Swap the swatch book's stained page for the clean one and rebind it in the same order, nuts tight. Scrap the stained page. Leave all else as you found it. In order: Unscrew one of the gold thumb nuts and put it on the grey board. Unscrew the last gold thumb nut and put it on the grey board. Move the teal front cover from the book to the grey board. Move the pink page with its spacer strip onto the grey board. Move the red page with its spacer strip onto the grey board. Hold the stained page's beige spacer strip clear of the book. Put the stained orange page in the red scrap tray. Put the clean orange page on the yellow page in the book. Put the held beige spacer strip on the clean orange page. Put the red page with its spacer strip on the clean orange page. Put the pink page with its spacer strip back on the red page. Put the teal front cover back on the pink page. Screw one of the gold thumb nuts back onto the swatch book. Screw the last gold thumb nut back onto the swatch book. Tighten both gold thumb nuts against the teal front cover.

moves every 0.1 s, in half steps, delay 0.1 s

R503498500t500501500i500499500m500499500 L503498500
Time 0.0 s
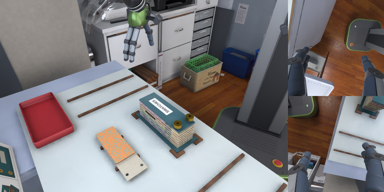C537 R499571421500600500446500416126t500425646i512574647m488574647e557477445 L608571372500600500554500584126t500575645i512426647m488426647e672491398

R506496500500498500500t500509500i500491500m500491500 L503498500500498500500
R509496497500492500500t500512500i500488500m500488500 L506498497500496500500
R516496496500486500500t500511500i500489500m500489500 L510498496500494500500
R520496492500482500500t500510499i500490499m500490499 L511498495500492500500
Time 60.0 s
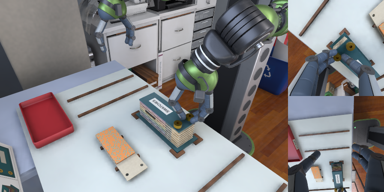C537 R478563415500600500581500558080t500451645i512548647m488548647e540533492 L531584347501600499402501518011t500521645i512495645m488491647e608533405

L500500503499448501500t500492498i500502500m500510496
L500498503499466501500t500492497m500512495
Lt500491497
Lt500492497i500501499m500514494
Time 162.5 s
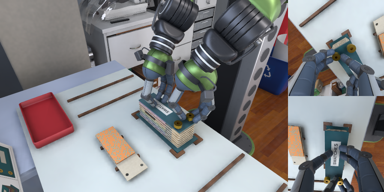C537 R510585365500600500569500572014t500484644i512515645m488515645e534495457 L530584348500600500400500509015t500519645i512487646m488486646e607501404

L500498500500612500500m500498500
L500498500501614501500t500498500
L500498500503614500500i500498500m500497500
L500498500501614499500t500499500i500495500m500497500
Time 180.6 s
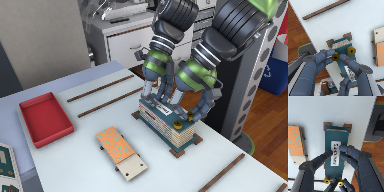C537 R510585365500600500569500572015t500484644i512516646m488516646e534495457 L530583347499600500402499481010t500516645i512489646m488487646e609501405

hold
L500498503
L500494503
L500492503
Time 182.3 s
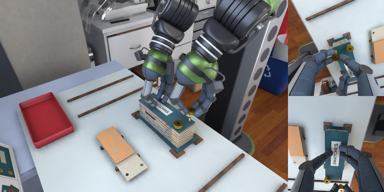C537 R510585365500600500569500572015t500484644i512516646m488516646e534495457 L530579347499600500402499481010t500515644i512488647m488487646e610501406

L517498495500518500500
L523498492500522500500
L527498491500528500500
L533498488500532500500
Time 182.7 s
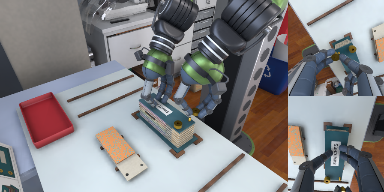C537 R510585365500600500569500572015t500484644i512516646m488516646e534495457 L533579346499600500400499492010t500515644i512488647m488487646e610501407

L537498484500538500500
L541498482499542499500
L546498481499544499500
L546500481500546500500
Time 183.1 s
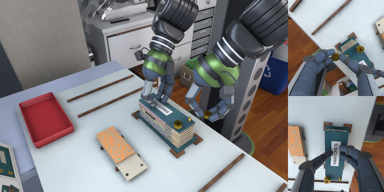C537 R510585365500600500569500572015t500484644i512516646m488516646e534495457 L540579343499600500401499516010t500515644i512488647m488487646e608501407

L546504481500546500500
L544510482500546500500
L540520484500546497500
L533528485500548497500
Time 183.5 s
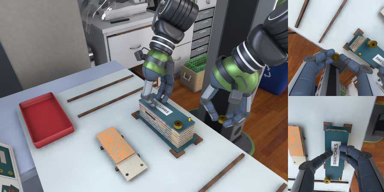C537 R510585365500600500569500572015t500484644i512516646m488516646e534495457 L548580340499600500410499543010t500515644i512489647m488487646e606501405

L526538489500548497500
L517542495500548500500
L510546499500546500500
L506546500500542500500t500495499i500506498m500505498
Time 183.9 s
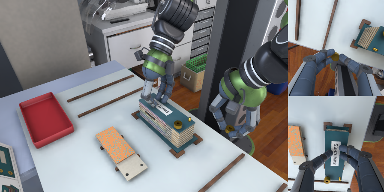C537 R510585365500600500569500572015t500484644i512516646m488516646e534495457 L552587338500600500426500568010t500515644i512489647m488487646e602501399

L501544501500532500500i500503498m500502499
L501540501500522500500t500497499i500503498m500502499
L500532503i500502499m500501500
L500526503t500498499i500501500
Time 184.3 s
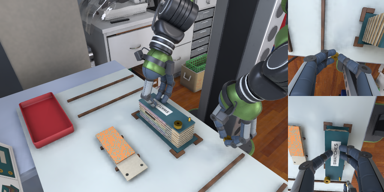C537 R510585365500600500569500572015t500484645i512516646m488516646e534495457 L553595338499600500440499580005t500512644i512491645m488489645e599501393

L500522503
L500516503t500498500i500502500m500502500
L501510501i500502499
Li500503499
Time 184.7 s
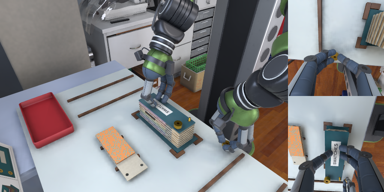C537 R510585365500600500569500572015t500483645i512516646m488516646e534495457 L552599338499600500441499581004t500512644i512492646m488489645e598501390

Lt500497499m500503499
Li500503499
hold
hold
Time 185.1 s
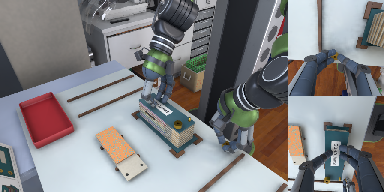C537 R510585365500600500569500572015t500483645i512516646m488516646e534495457 L553600338499600500441499581004t500511644i512492646m488489646e598501390

L499502501
L499506501
L499510501
L501512501
L501512501
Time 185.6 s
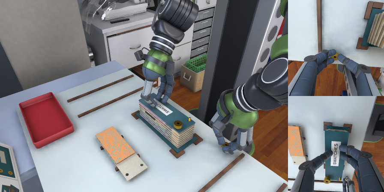C537 R510585365500600500569500572015t500483645i512516646m488516646e534495457 L552601337500600500441499581004t500511644i512492646m488489646e597500389

R500498503 L500496503
L500494503t500496499
hold
R501500501 L501498501m500503499
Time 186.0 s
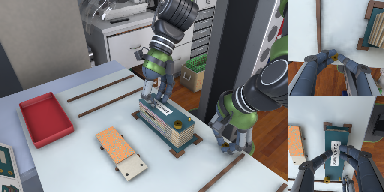C537 R510585365500600500569500572016t500483645i512516646m488516646e534495457 L552601337500600500441499581003t500512644i512493645m488490646e597501389

hold
hold
hold
L500500503
hold
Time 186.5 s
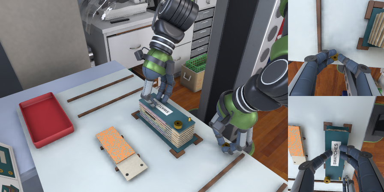C537 R510585365500600500569500572017t500483645i512516646m488517646e534495457 L552601337500600500441499581003t500511644i512493645m488489646e597500389

hold
L501500501
hold
hold
hold
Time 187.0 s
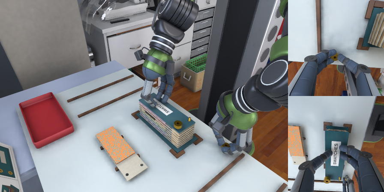C537 R510585365500600500569500572017t500483645i512516646m488517646e534495457 L552602337499600500441499581003t500511644i512493645m488489646e597500389

Lt500498500i500501500m500502500
Lt500499500i500501500m500501500
Lt500501500i500498500m500498500
Lt500503500i500497500m500497500
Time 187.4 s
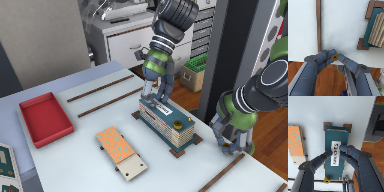C537 R510585365500600500569500572017t500483645i512516646m488517646e534495457 L552601337499600500441499581004t500512645i512492646m488489646e597500389

Lt500504500i500496500m500496500
Lt500508500i500490500m500493500
Li500490500
Lt500505501i500493501m500495501
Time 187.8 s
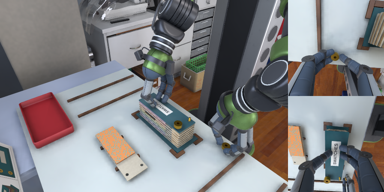C537 R510585365500600500569500572017t500483645i512516646m488517646e534495457 L553602337500600500441499581016t500518645i512485646m488484646e597500389

L500498503i500496501
hold
Lm500498500
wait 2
L500492503
L500484503t500501500
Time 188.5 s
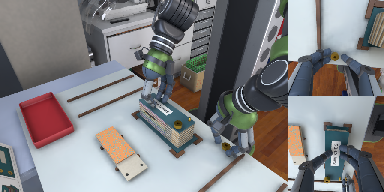C537 R510585365500600500569500572017t500483645i512516646m488517646e534495457 L552601338499600500441499581024t500521645i512480647m488479646e597500389

L500474503
L500468503
L501460501
L501454501
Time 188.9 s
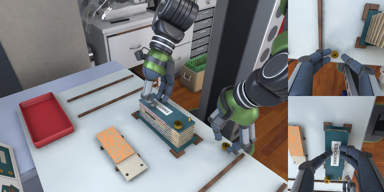C537 R510585365500600500569500572017t500483645i512516646m488517646e534495457 L552598338499600500441499581025t500522645i512480647m488479646e598501391

L501446501
L499440501500502500500
L493438504500512500500
L483438503499522499500
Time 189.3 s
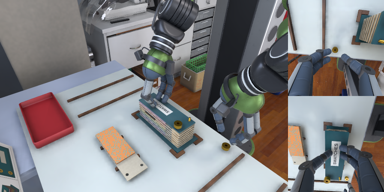C537 R510585365500600500569500572017t500483645i512516646m488517646e534495457 L552589338499600500441499581025t500522645i512480647m488479646e600501395

L469448505499530499500
L455458508500534500500
L445474509501538499500
L439484509501538499500
